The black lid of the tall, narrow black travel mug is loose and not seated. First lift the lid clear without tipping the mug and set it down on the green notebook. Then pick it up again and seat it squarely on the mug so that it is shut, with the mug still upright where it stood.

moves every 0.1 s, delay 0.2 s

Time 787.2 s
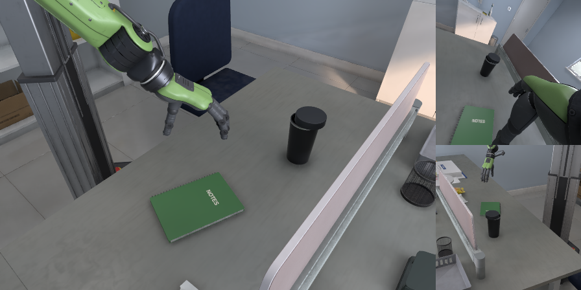C541 R486604387500600500600500509096t515488623i521606624m504606625r487607622e418498375

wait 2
Ri501500500r500489501
Ri502500500m501500500r500458494
Rm502500500r502436467
Rm502500500r503447447
Ri501500500r502476456
Rr501496477
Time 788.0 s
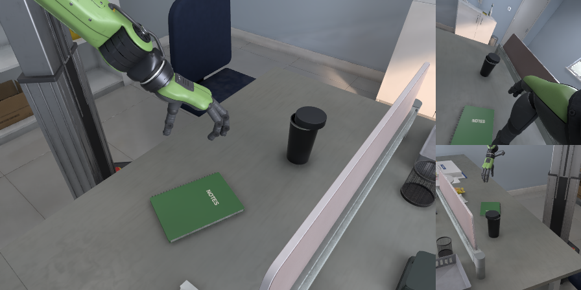C541 R486604387500600500600500509096t515488623i523605624m505606625r488565615e418498375

Rr500499493
Rr500500495
R502499501500501498500
R504499503501502496500
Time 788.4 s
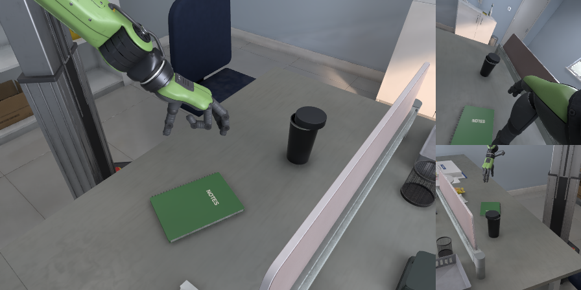C541 R486604387500600500600500509096t515488623i524605624m506606625r490540570e418498375

R508498506502504492500
R513498509502506488500
R519498513502507485500
R524499517503509484500
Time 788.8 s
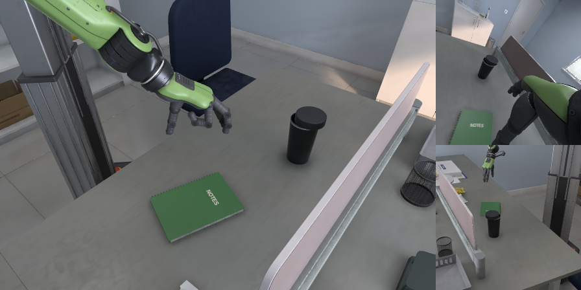C541 R488603388506600501600494505096t515488623i524605624m506606625r490540566e414502376

R529500520502510485500
R534502522501511486500
R540503524501511488500
R545503527500511490500
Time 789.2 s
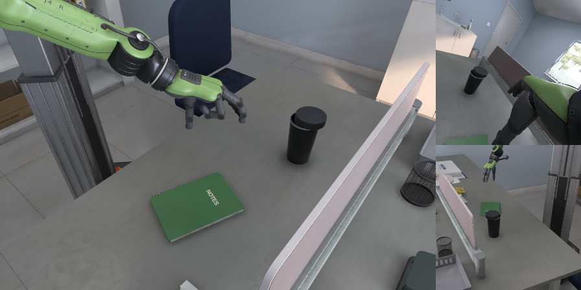C541 R498602395527596503596473493096t515488623i524605624m506606625r490540566e401524382

R550503528499510494500
R554502529498509498500
R556502529497507502500
R556501529497505506500
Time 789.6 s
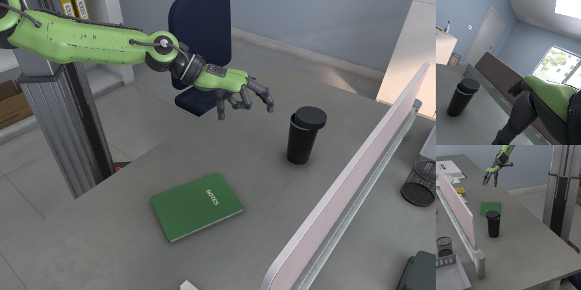C541 R516603405540592497589460478096t515488623i524605624m506606625r490540566e404551401

R553500527497503510500
R551499526497500513500
R547499526496497515500
R544498526497495516500
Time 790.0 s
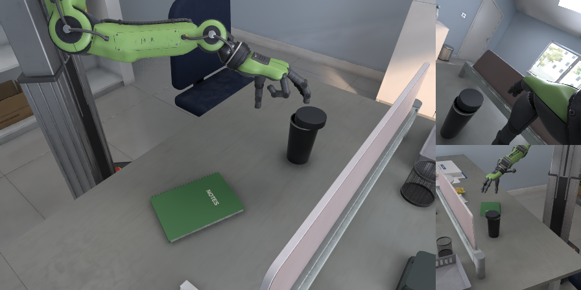C541 R539605417532594491590467472096t515488623i524605624m506606625r490540566e427565424

R537497524497494516500
R528496521498493515500
R519496517498494512500
R512496512499495508500
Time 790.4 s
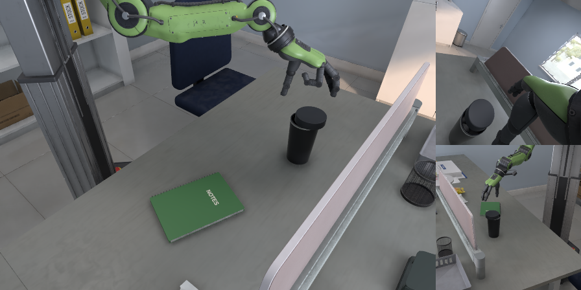C541 R556604428511599488597487479096t515488623i524605624m506606625r490540566e454559439

R506498507499497505500
R502499504500499502500
hold
hold
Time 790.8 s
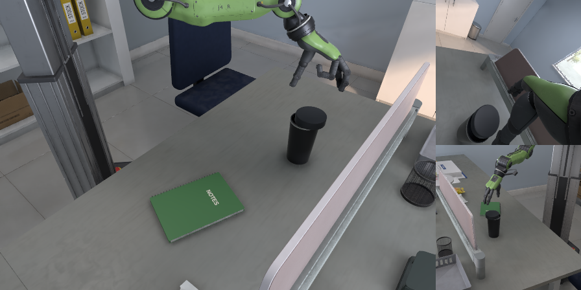C541 R562603433498599486599500487096t515488623i524605624m506606625r490540566e465552444

hold
R500503499
R500510499e499509500
R500518500e499518500
R500525501e499524500
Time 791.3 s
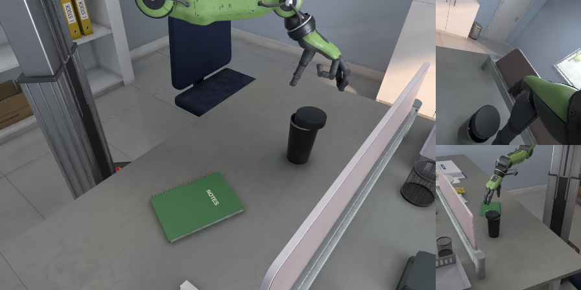C541 R562604433498599486599500487096t515488623i524605624m506606625r490540566e465552444

R500526500e500523500
R500524500e500522500
R500519500e500522500
R500511500e500518499
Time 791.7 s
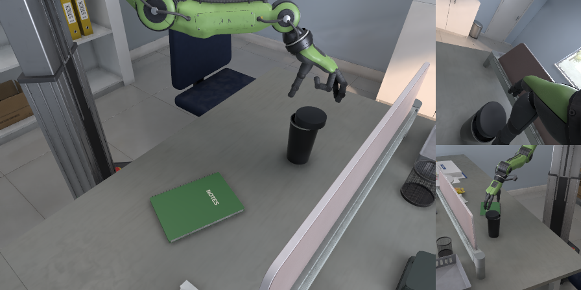C541 R562613433498599487599500487096t515488623i524605624m506606625r490540566e465561444

R500503500
hold
hold
hold
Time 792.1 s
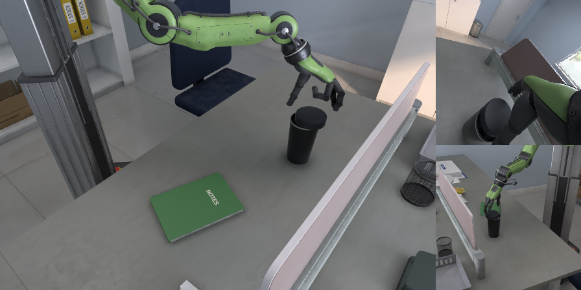C541 R562618433498599486599500487096t515488623i524605624m506606625r490540566e465568444

R500502501t500501500i500499500m500499500
R501511500500499500500t500505501i500492501m500495500
R501520500i500492501
R500523500500499500500t500508501i500493501m500495500
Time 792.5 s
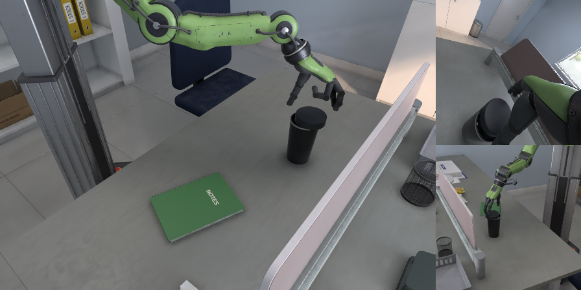C541 R562618433498599486599500487096t515488623i524605624m506606625r490540566e465567444

R500519500500499500500t500507501i500495500m500495500
R500511500t500506500i500495500m500495500
Rt500505500i500496500m500495500
Rt500504500i500495500m500495500
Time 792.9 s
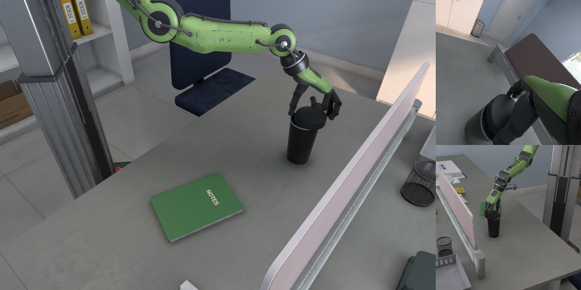C541 R562627433498599486599500488087t515496624i524596626m506600625r490540566e467566445

Rt500499500i501500500m500495500
Rt500499500m500495500
Ri500501500m500495500
Rt500502500i499499500m501500500
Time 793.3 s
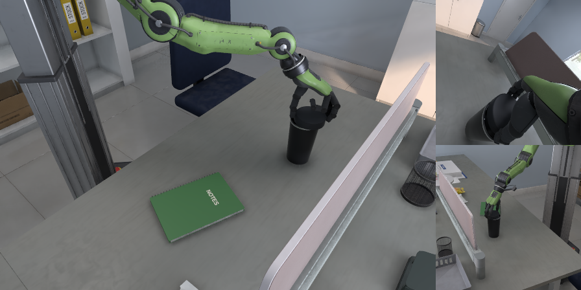C541 R562628433498599486599500489079t515499624i524592625m506594625r490540566e467566445

Rt500511501i499495500m500497500r500500499
Rt501520501i499491501m500493500r500500497
Rt501524500i499489500m500489499
Ri499489501r500500497
Rt501523500i499488500m500488499r500500497
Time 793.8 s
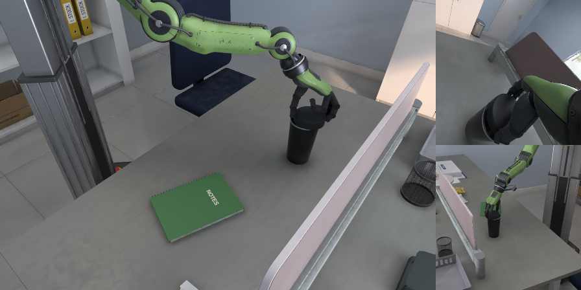C541 R562628433498599486599500489077t515500624i524592625m506592625r490540565e467566445

hold
Rr500500497
Rr500501497
hold
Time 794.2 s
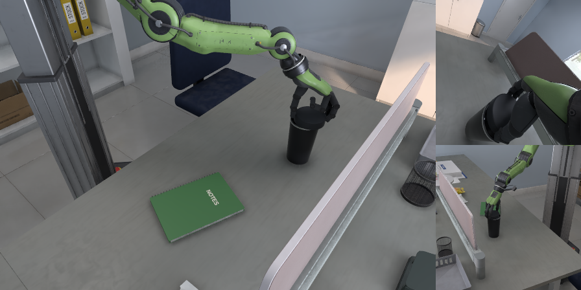C541 R562628433498599486599500489075t515501625i524591625m506592625r490540561e467566445

R500498500r500501497
R500496500500500499500
R498492499500501499500
R495489498500502499500t500523500r500501499
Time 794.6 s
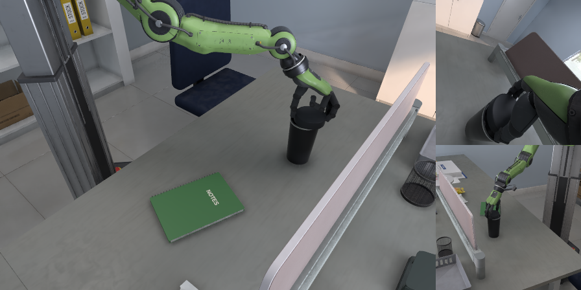C541 R562627433498599486599500488075t515501625i524591625m506591625r490541558e467566445

R490487493500503499500
R484488488500505499500
R473493481499507498500
R463499475499508497500
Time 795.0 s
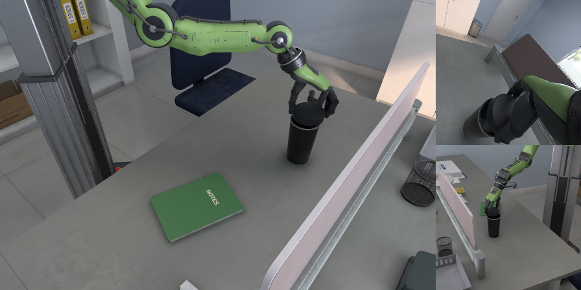C541 R559623431499599486599498485075t515501625i524591625m506591625r490542556e463569444

R455505470498508497500
R451509469498508497500
R448513469498507499500
R448516470498507500500
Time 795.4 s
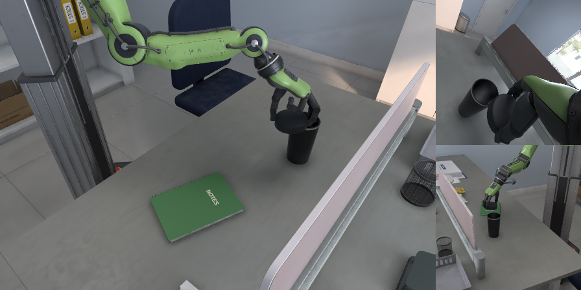C541 R544623420502599484596494474075t515501625i524591625m506591625r490542556e448577435

R449518471498506501500
R449520472498505501500
R449521473498505502500
R450523474499505502500
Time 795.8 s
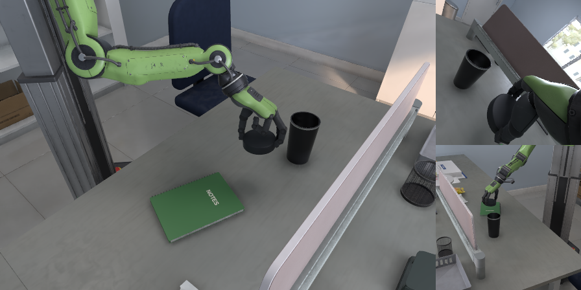C541 R522629408501598481593492465075t515501625i524591625m506591625r490542556e427579422

R451525475500506503500
R451527476501506503500
R455527478502506503500
R461526481503506502500
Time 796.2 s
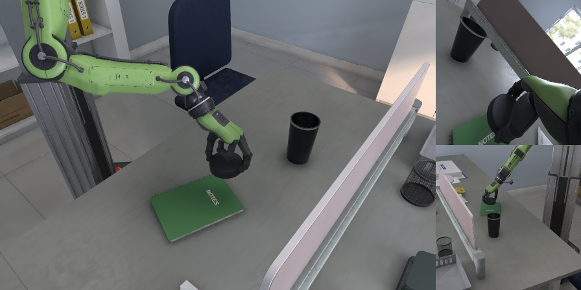C541 R501639397496598480591495458075t515501625i524591625m506591625r490542556e410576412

R470525485503507501500
R478523489503506501500
R488519494503505500500
R494514497502504500500t502523500r500501499
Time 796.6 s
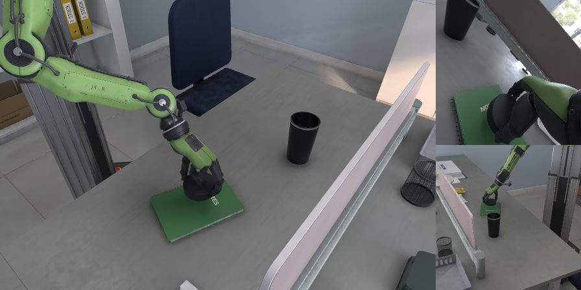C541 R486650390493599485587499450075t515501625i524591625m506591625r490542556e401572408

R498507499
hold
R500500500500500499500
hold
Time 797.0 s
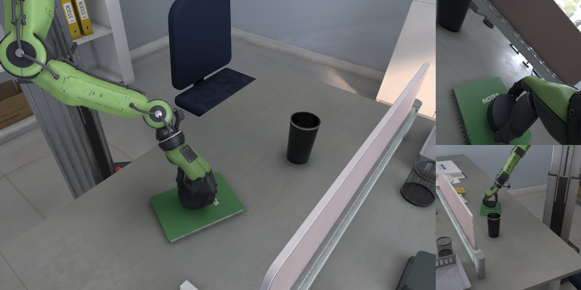C541 R483655388492599488584500446075t515501625i524591625m506591625r490543556e400573409

R500500500500500500500
hold
R500506501500498500500
R500514501500495500500
R500515500500495500500
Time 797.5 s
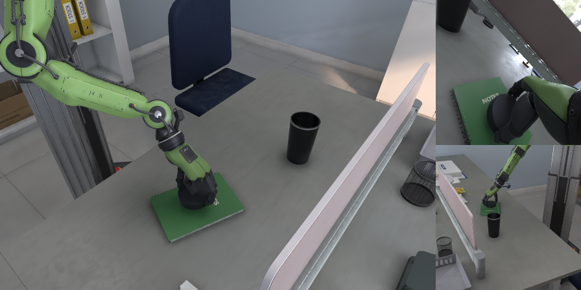C541 R483655388492599488584500446075t515501625i524591625m506591625r490543555e400573409

R501510500500497500500
R500505500
hold
hold
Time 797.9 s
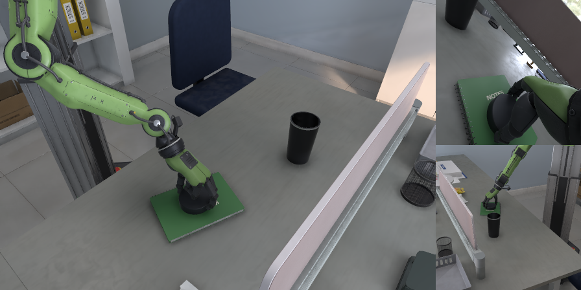C541 R483660388493599488587500451075t515501625i524591625m506591625r490543555e402575412

Rt500513501i500494501m500494500
R500500500t500501500i500499500m500499500
Rt500499500i500501500m500501500
Rt500498500i500503500m500503500
R500499499t500497500i500504500m500504500
R500497499t500493500i500508500m500508500r500499502
R500492500500502500500t500490499i500512499m500512500r500498506
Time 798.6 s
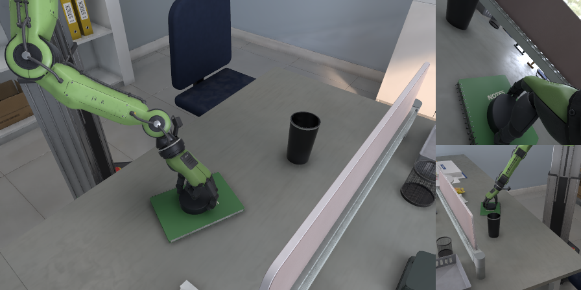C541 R483661389493599488587500451080t515498624i524593625m506593625r490543555e402575412

R500486500500504500500r500497506
R500482500500506500500r500498507
R500483500500506500500r500499505
R500489501
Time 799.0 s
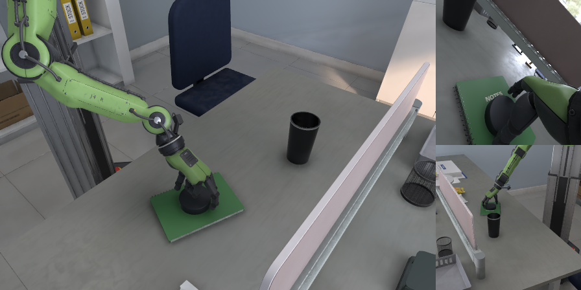C541 R483657388493599488586500449096t515489623i524605624m506605626r490541560e401574410

Rr500500502
hold
hold
hold
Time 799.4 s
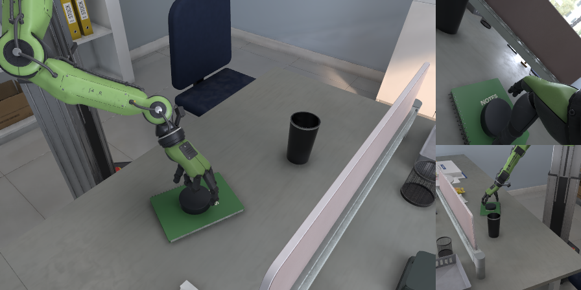C541 R483653388492599488583500444096t515488623i524606624m506606625r490540566e400572408

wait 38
R499509500500497500500t500510502i500492502m500495500
R499517501500494500500
R499519501500494500500t500509501i500492501
R500515501500495500500t500505500i500496500m500495500
R500509500t500503500i500497500m500495500
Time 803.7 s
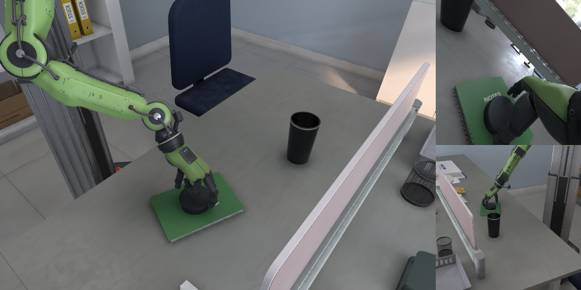C541 R483657389493599488586500449089t515496625i524599626m506602625r490540566e400573410

Rt500504500i500497500
Rt500505500i500497500m500495500
Ri500497500m500495500
Rt500499500i500502500m500495500
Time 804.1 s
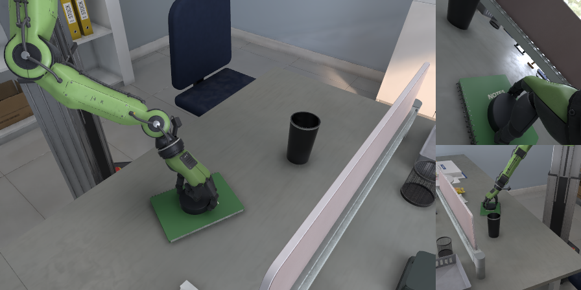C541 R483661389493599488587500452079t515501624i524595626m506596625r490540566e401575412

Rt500507500i500498500m500498500
Rt501522500i499491501m500492500r500500498
Rt502536497i499483501m500485499r500500497
Rt502538495i499481500m500481498
Rt502538494i499480500m500480497r500500497
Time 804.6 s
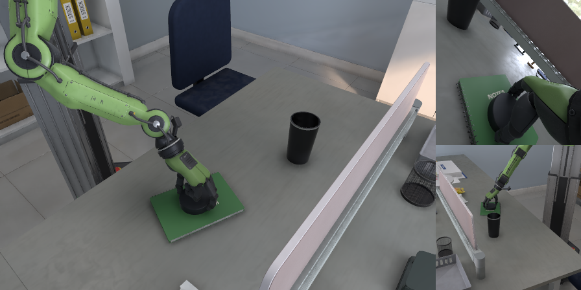C541 R483661389493599488587500452077t515503624i524594626m506595625r490540565e401575412

R500499500r500500497
R500497500499499500500
R501493501499498500500m500481498r500501497
R503486502497496501500
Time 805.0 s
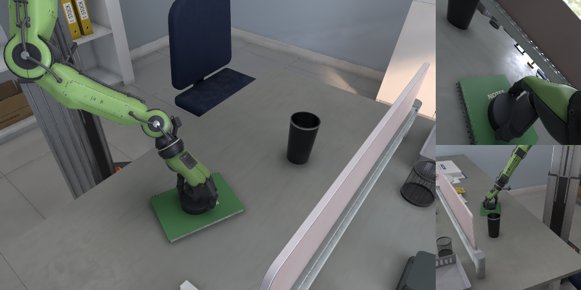C541 R483660389493599488587500452074t515504625i524594626m506594625r490540561e401575412

R506479503496495502500
R514469506494493502500r500501497
R523461509493491501500
R532457515493491500500
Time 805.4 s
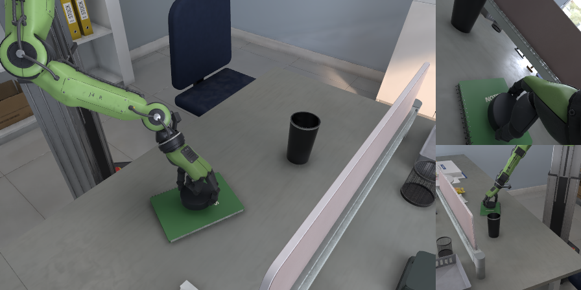C541 R484655389492598484590499456074t515504625i524594626m506594625r490541559e400573410

R539456520494492499500
R544459525496494497500
R546463527498495496500
R548467528500496496500
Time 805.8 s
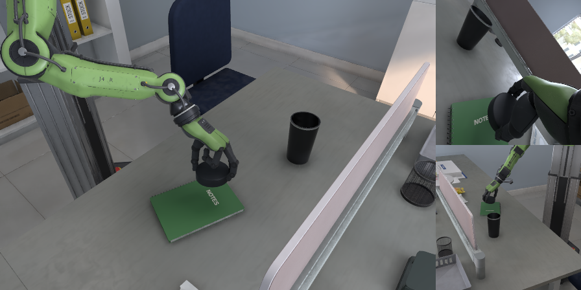C541 R497638394495596473594496467074t515504625i524594626m506594625r490542556e405572408

R549471529502497496500
R551475531503497497500
R551479532504497498500
R553483533505497499500
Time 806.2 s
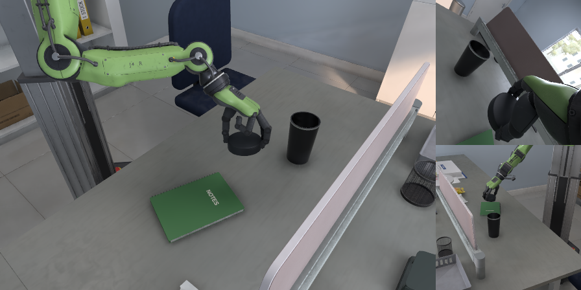C541 R517624406502596473596490473074t515504625i524594626m506594625r490542556e419577416

R553487533506496500500
R552492535505495502500
R549496534505494503500
R541502530504494503500
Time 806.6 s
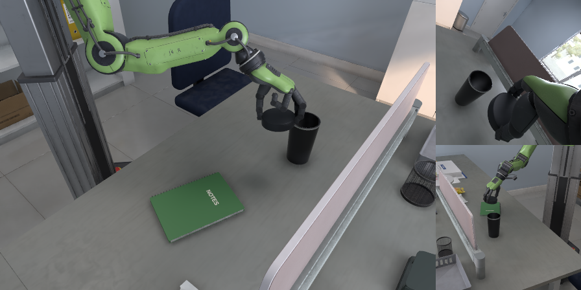C541 R539617419504598480597491477074t515504625i524594626m506594625r490542556e440579430

R531507523503495503500
R520511515502496502500
R512512509501497502500
R506511505
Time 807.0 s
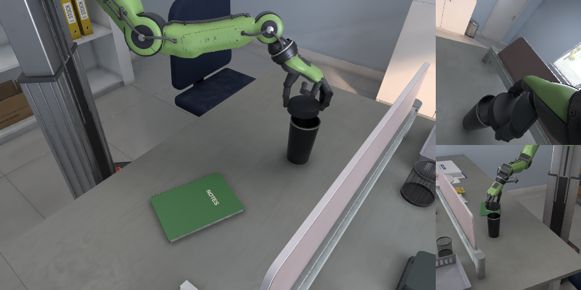C541 R556617432500599486599498485074t515504625i524594626m506594625r490542556e458572442

R503508502500499501500
R501505500
hold
hold
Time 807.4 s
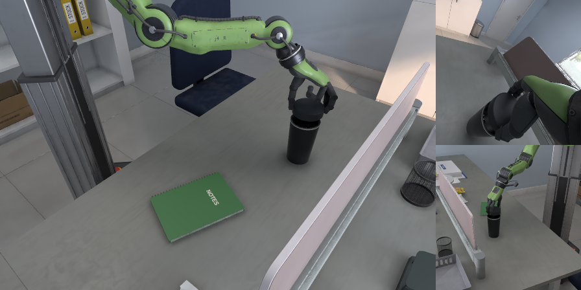C541 R559622434498599486599500488074t515504625i524594626m506594625r490542556e463570445

hold
R498505500
R498510500500499500500
R498511500
R500509500
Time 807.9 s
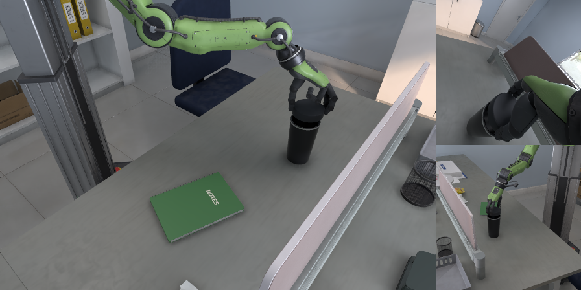C541 R559623434498599486599500488074t515504625i524594626m506594625r490542556e463570445

R500508501
R500507501
R500506500500499500500
R499508500
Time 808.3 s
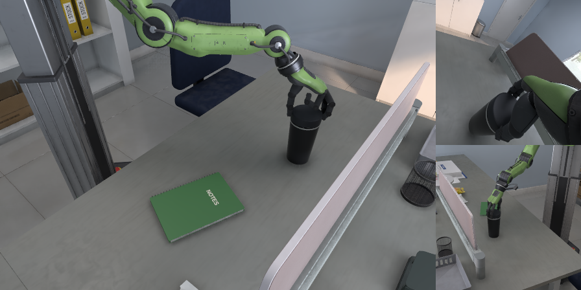C541 R559627434498599486599500489074t515504625i524594626m506594625r490542556e463570445

R499510500
R499511500
hold
hold
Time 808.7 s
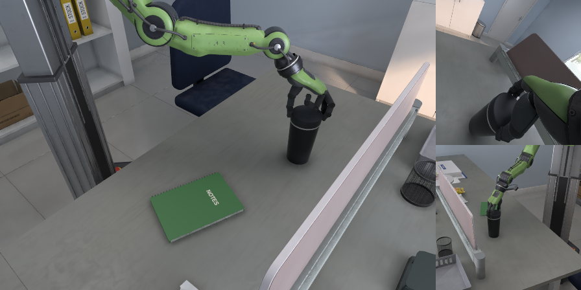C541 R559628434499599486599499489075t514504624i524593626m506594625r490542556e464569445

R499506499
R499502499
R499499499500500500500
R499495500
R499495500t504538494i498482500r500501500
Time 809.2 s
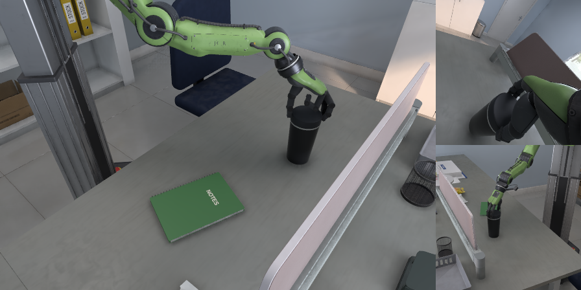C541 R559628434498599486599500489075t514504624i524593626m506594625r490542556e464569445

hold
hold
hold
R500501500
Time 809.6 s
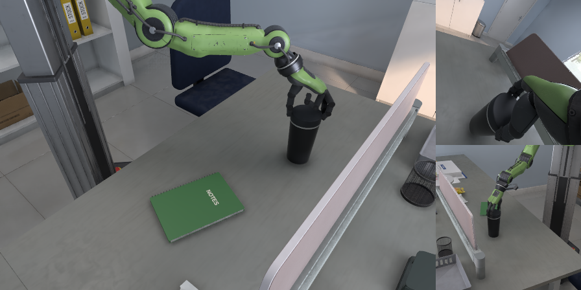C541 R559627434499599486599500489075t515504624i524593625m506594625r490543556e463570445

R500503500
hold
hold
Rt501529497i498486500m500486499
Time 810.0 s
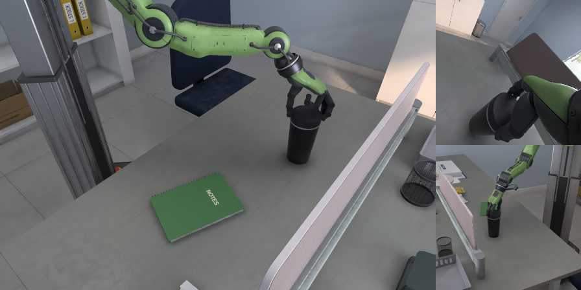C541 R559628434499599486599500489075t516504624i524594625m506594625r490543556e463570445

R500499500t500510500i499495500m500495500
Rt500499500i500501500m500501500
Rt500498500i500502500m500502500
R500498500t500497500i500503500m500503500
R500497500t500497500i500504500m500504500
R499493500t500488499i500509499m500511500r500498504
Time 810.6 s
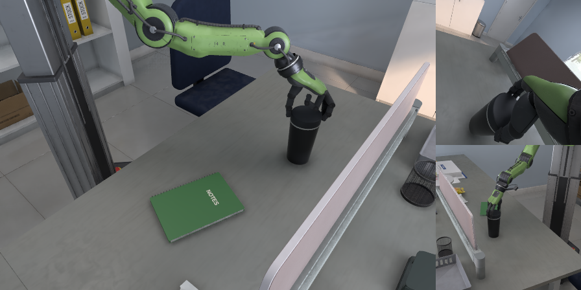C541 R559628434499599486599500489079t516501624i524595625m506595625r490543556e463570445

R499488500500501500500t500487498m500509500r500497506
R498480500500501501500t500490499r500497507
R497473501i500502500r500499506
R492468502499501502500
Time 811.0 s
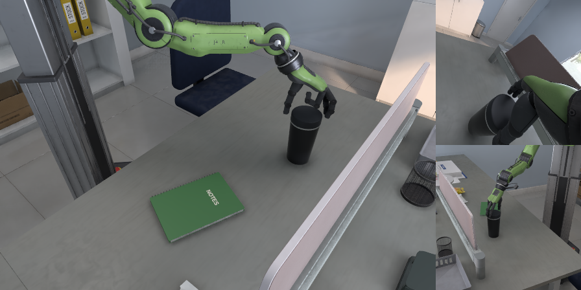C541 R559625434499599486599500489096t516491624i524604624m506605625r490541559e462570445

R487467503
R483470503499501502500t499501500r500500501
R481477503
R487487502500501501500
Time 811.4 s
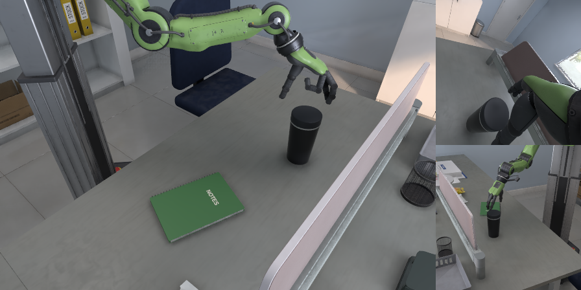C541 R556612435497599485599501487096t516487623i524606624m506606625r490540565e460571443

hold
hold
hold
R500500501
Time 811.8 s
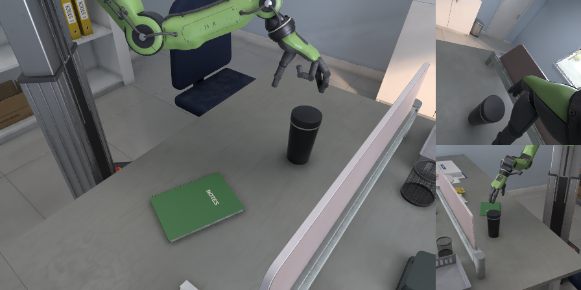C541 R550606436496599485599502486096t515488623i524606624m506606625r490540566e457573442

hold
hold
hold
hold
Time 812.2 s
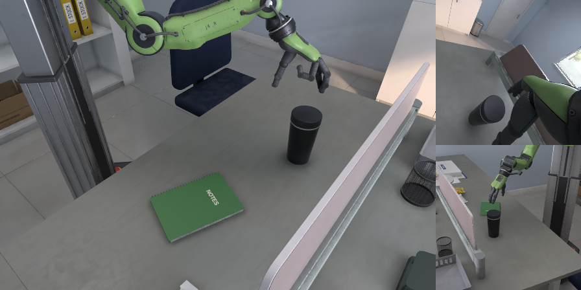C541 R551606436495599485599502486096t515488623i524606624m506606625r490540566e457573442

hold
hold
hold
R500500500
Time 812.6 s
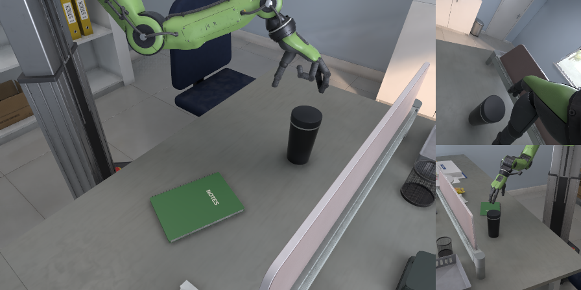C541 R551606436495599485599502486096t515488623i524606624m506606625r490540566e457573442

hold
hold
